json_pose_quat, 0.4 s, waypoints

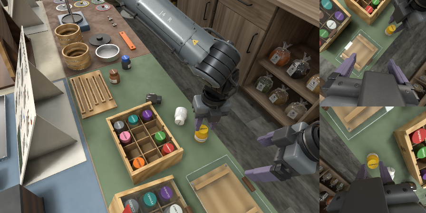R 314 91 882, -1 0 -100, 42 -91 0, 38. L 430 228 969, -11 -41 -91, -97 25 0, 94. Base. Camera 711 61 1415, -61 -19 -77, -31 95 1
{"right": {"position": [0.314, 0.091, 0.882], "rotation": [0.000, 0.977, 0.215, -0.004], "gripper": 0.038}, "left": {"position": [0.430, 0.228, 0.969], "rotation": [0.171, 0.597, -0.772, 0.132], "gripper": 0.094}, "base": [0.000, 0.000, 0.000]}

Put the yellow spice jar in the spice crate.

{"right": {"position": [0.314, 0.091, 0.855], "rotation": [0.001, 0.977, 0.213, 0.002], "gripper": 0.044}}
